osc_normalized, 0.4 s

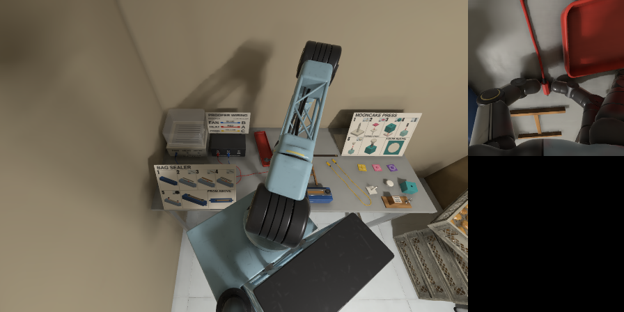R 347 -397 4, -2 -11 -99, 79 -61 5, 18, tips 0 -22 157, 30 125 157, 0 19 160, -30 124 157. Base. Head -32 57. Camera -1 166 1096, 46 -28 -84, -52 -85 0

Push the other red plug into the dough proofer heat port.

[0.000, 0.000, 0.000, 0.000, 0.000, 0.000, 0.87, 0.000, 0.002, 0.000, 0.000, 0.000, 0.000, 0.000, -0.015, 0.001, 0.000, 0.000, 0.000, 0.000, 0.000, 0.000, 0.000, 0.000]
